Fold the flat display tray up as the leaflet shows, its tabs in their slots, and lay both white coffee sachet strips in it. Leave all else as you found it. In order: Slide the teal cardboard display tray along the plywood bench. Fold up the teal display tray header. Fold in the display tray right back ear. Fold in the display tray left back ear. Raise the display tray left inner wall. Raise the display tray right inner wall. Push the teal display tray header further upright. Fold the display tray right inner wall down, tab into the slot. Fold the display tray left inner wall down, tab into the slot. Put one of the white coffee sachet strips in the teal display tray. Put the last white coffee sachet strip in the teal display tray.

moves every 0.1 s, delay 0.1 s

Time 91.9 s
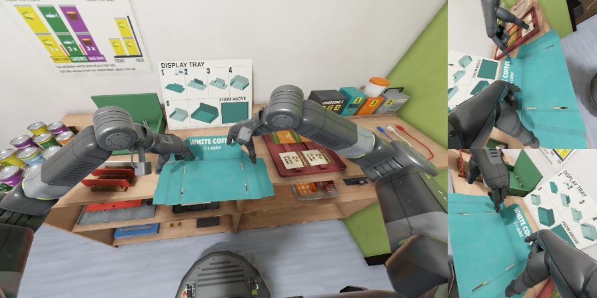C548 R518592336505600495434507575072t516488623i515605624m506544574r490540566l479539560e604569304 L464598328485599507417491444074t515512623i516393623m505454586r488458586l478455590e390582278 E495544

Lm500502493l500501481
Lr501500498
R499499498501497500500 L499498501499497501500t500495501i500505501r501500496l501500497
R496500495501494501500 L497497505498493502500t500489501i500511501
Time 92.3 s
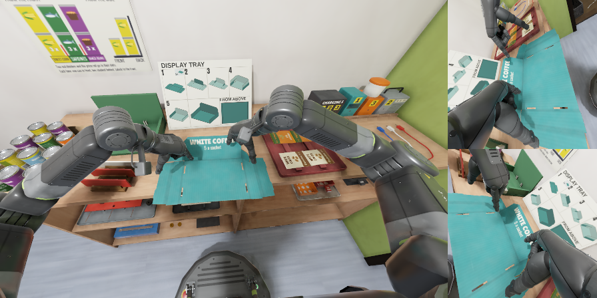C548 R517592336505600495433507574072t516488623i515605624m506544574r490540566l479539560e604569304 L463598328484599506418490444069t515511623i515398625m506457575r490460568l478461560e390582278 E495544

R494502493501491501500 L496497508497489502500t500489501i500512501r500500498
R494502492501490501500 L495497509496487502500t500487500
R494502492501490500500 L495497509496486503500t500488500i500508499
R494502492502490500500 L494497509497486503500t500495500i500502500
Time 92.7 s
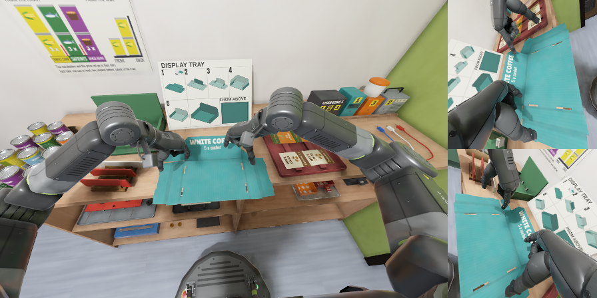C548 R515593334505600497425505566072t516488623i515605624m506544574r490540566l479539560e604570304 L462598331482598499427486433049t515497624i515410626m506457574r490460566l479461560e392580281 E495544

R494503492501490501500 L495498509497487503500t501485500i501515500m501500497r500499498l500500498
R494503492501490501500 L495498509497487503500t500498500i500502500m501500500r500499500l501500500
R494502492501490501500 L495497509496487503500t500492500i500507500m500500499r500500499l500500499
R494502492502490501500 L494497509496486503500t499504500i499496500m500500501r500500501l500500501
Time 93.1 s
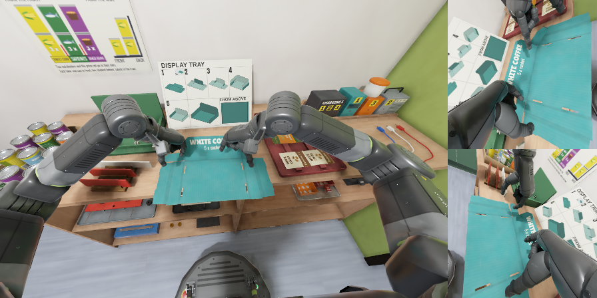C548 R513594332504600499417504556072t516488623i515605624m506544574r490540566l479539560e604571304 L460597334479597491441480422034t515487625i516419626m507457573r490459565l479461559e395579285 E495544

R494502492502490501500 L494498509496486503500t500503500i500497500m500500501
R494501491501490500500 L494497508497487503500r500500501
R494501491501490500500 L494497508497487503500e505492508
R494501492501490501500 L494497509497487503500t500501500e503486509
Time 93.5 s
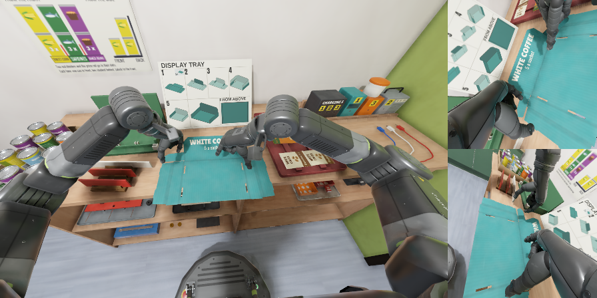C548 R510595329504600502410503544072t516488623i515605624m506544574r490540566l479539560e603572304 L457596338477596482457474414039t515490625i515416626m506457574r490460566l479461560e397577288 E495544

R494503492501490501500e499500500 L494497510497487503500e502481509
R494503492501490501500 L494497510497487503500e501479508
R493502492502490501500 L494497509496487503500e501479508
R493503492501490501500 L494498509496487503500e502480508
